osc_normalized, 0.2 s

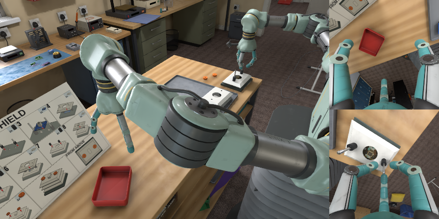R 444 -484 92, -1 0 -100, -13 -99 0, 32, tips 0 -24 146, 21 12 147, -21 12 147. L 579 328 220, 0 0 -100, 0 -100 0, 142, tips 0 82 147, 71 -41 147, -71 -41 147. Base. Camera 207 631 655, 45 -64 -62, -84 -54 -5

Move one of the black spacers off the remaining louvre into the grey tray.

[0.002, -0.001, -0.080, 0.000, 0.000, 0.000, 0.55, 0.000, 0.000, 0.000, 0.000, 0.000, 0.000, 0.000, 0.000, 0.000, 0.001, -0.002, 0.000, 0.000, 0.000, 0.000, -1.00, 0.000, 0.000, 0.000, 0.000, 0.000, 0.000, 0.000, 0.000, 0.000, 0.000, 0.000, 0.000]
